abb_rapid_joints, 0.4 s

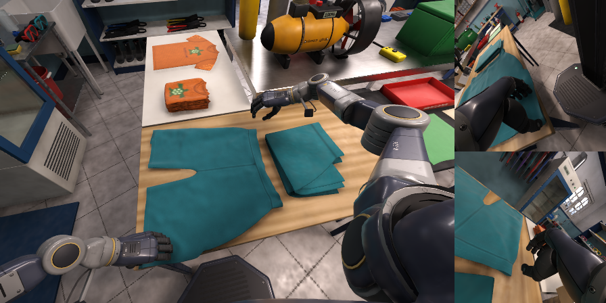R joints 41 78 -102 30 -24 72 74, 640 -278 905, 19 34 -92, 25 89 38, 31, tips 15 24 124, 21 70 125, 4 70 125, -13 70 122, -28 73 109. L joints 89 79 -138 122 91 -35 -69, 226 173 816, 0 0 -100, -1 100 0, 63, tips 15 -9 124, 21 -88 126, 4 -86 125, -12 -86 121, -27 -88 109. Torso joints 589. Base. Camera 114 -27 1441, 57 -12 -81, -22 -98 -1
T_ROB_R: MoveAbsJ [40.7,77.7,-102.0,30.2,-23.5,72.0,74.2], vmax, fine, tool0;
T_ROB_R: g_MoveTo 31.3;
T_ROB_R: Set_thumb [14.5,23.6,124.1];
T_ROB_R: Set_index [21.0,69.9,125.5];
T_ROB_R: Set_middle [3.8,69.9,125.1];
T_ROB_R: Set_ring [-12.6,70.4,121.7];
T_ROB_R: Set_little [-27.8,72.6,109.5];
T_ROB_L: MoveAbsJ [88.6,78.9,-138.4,122.1,91.4,-34.8,-69.5], vmax, fine, tool0;
T_ROB_L: g_MoveTo 63.2;
T_ROB_L: Set_thumb [15.3,-8.7,124.4];
T_ROB_L: Set_index [21.0,-87.9,125.8];
T_ROB_L: Set_middle [4.5,-85.9,125.1];
T_ROB_L: Set_ring [-12.5,-85.7,121.3];
T_ROB_L: Set_little [-27.3,-87.9,109.1];
Set_torso [588.7];
Set_base [0.0,0.0,0.0];

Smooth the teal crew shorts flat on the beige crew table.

T_ROB_R: MoveAbsJ [40.6,77.7,-102.0,30.2,-23.6,71.9,74.3], vmax, fine, tool0;
T_ROB_R: g_MoveTo 30.9;
T_ROB_R: Set_thumb [14.7,24.3,124.4];
T_ROB_R: Set_index [21.0,69.4,125.5];
T_ROB_R: Set_middle [3.8,69.5,125.0];
T_ROB_R: Set_ring [-12.6,69.7,121.7];
T_ROB_R: Set_little [-27.0,72.4,109.5];
T_ROB_L: MoveAbsJ [88.7,78.7,-138.6,121.3,91.8,-35.1,-70.4], vmax, fine, tool0;
T_ROB_L: g_MoveTo 83.6;
T_ROB_L: Set_thumb [15.2,6.2,123.2];
T_ROB_L: Set_index [21.0,-91.0,125.0];
T_ROB_L: Set_middle [3.5,-95.8,125.3];
T_ROB_L: Set_ring [-12.5,-89.2,121.3];
T_ROB_L: Set_little [-27.3,-90.7,108.5];
Set_base [0.1,0.2,0.0];
